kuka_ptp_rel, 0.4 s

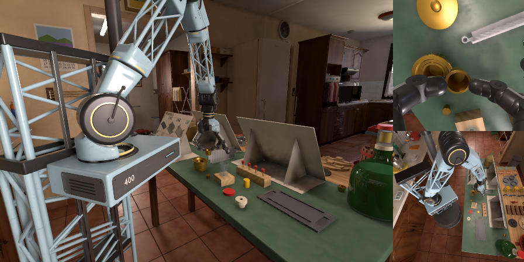R joints -57 29 20 124 -16 25 62, 193 524 903, -3 7 -100, 89 45 0, 28, tips 0 -27 159, 30 95 176, 0 24 161, -30 99 175. Torso joints 505. Base. Camera 492 -394 1210, -36 91 -21, 93 36 -3

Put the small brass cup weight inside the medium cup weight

PTP_REL {A1 -6.56, A2 -2.24, A3 -4.46, A4 4.77, A5 2.22, A6 -3.25, A7 12.55}
GRIP(13.0)
